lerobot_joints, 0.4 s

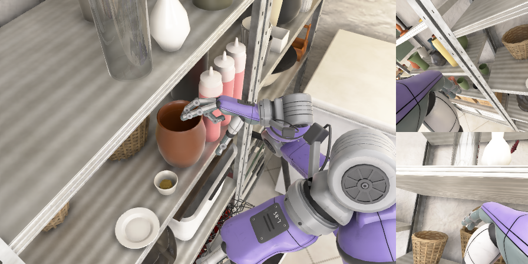R joints 48 71 38 135 56 -95 61, 381 -403 1393, 77 6 -63, 55 -56 62, 96, tips 15 -12 123, 23 106 124, 6 106 125, -10 40 66. L joints 163 -6 -71 38 87 -114 45, 418 -49 1529, 0 0 -100, -100 0 0, 96, tips 15 12 123, 21 -106 124, 4 -106 125, -13 -107 122. Torso joints 484. Camera 529 129 2024, -16 -64 -75, -97 26 -1
{"right_j1.pos": 48.5, "right_j2.pos": 70.9, "right_j3.pos": 38.1, "right_j4.pos": 134.6, "right_j5.pos": 56.0, "right_j6.pos": -95.5, "right_j7.pos": 61.2, "right_grip.pos": 100, "right_thumb_x.pos": 15.0, "right_thumb_y.pos": -12.3, "right_thumb_z.pos": 123.0, "right_index_x.pos": 23.3, "right_index_y.pos": 105.6, "right_index_z.pos": 124.3, "right_middle_x.pos": 5.9, "right_middle_y.pos": 106.1, "right_middle_z.pos": 125.3, "right_ring_x.pos": -10.2, "right_ring_y.pos": 40.1, "right_ring_z.pos": 66.1, "left_j1.pos": 163.0, "left_j2.pos": -5.8, "left_j3.pos": -70.5, "left_j4.pos": 37.5, "left_j5.pos": 86.6, "left_j6.pos": -114.0, "left_j7.pos": 45.5, "left_grip.pos": 100, "left_thumb_x.pos": 15.0, "left_thumb_y.pos": 12.0, "left_thumb_z.pos": 123.1, "left_index_x.pos": 21.1, "left_index_y.pos": -105.7, "left_index_z.pos": 124.2, "left_middle_x.pos": 4.0, "left_middle_y.pos": -106.2, "left_middle_z.pos": 125.3, "left_ring_x.pos": -12.5, "left_ring_y.pos": -106.9, "left_ring_z.pos": 121.5, "t1.pos": 483.6}

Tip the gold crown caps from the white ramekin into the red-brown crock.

{"right_j1.pos": 38.0, "right_j2.pos": 51.1, "right_j3.pos": 34.4, "right_j4.pos": 142.2, "right_j5.pos": 24.8, "right_j6.pos": -87.0, "right_j7.pos": 65.9, "right_grip.pos": 88, "right_thumb_x.pos": 15.1, "right_thumb_y.pos": -2.6, "right_thumb_z.pos": 124.2, "right_index_x.pos": 23.3, "right_index_y.pos": 97.6, "right_index_z.pos": 125.3, "right_middle_x.pos": 5.9, "right_middle_y.pos": 97.6, "right_middle_z.pos": 125.3, "right_ring_x.pos": -10.2, "right_ring_y.pos": 39.4, "right_ring_z.pos": 66.7, "left_j1.pos": 163.0, "left_j2.pos": -5.8, "left_j3.pos": -70.5, "left_j4.pos": 37.5, "left_j5.pos": 86.6, "left_j6.pos": -114.0, "left_j7.pos": 45.5, "left_grip.pos": 100, "left_thumb_x.pos": 15.0, "left_thumb_y.pos": 12.0, "left_thumb_z.pos": 123.1, "left_index_x.pos": 21.1, "left_index_y.pos": -105.7, "left_index_z.pos": 124.2, "left_middle_x.pos": 4.0, "left_middle_y.pos": -106.2, "left_middle_z.pos": 125.3, "left_ring_x.pos": -12.5, "left_ring_y.pos": -106.9, "left_ring_z.pos": 121.5, "t1.pos": 483.8}
